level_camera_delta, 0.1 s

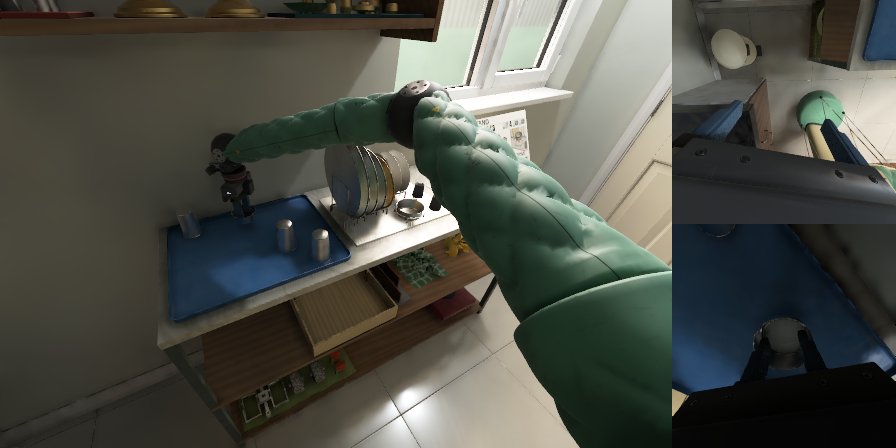R -289 502 697, 0 100 0, 14 0 99, 39. L -591 261 179, 0 100 0, 98 0 21, 110. Base. Camera 571, 0 62 79, 100 -1 0

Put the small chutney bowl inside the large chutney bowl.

R503496499500500500503 L500500500500500500500 B500500500
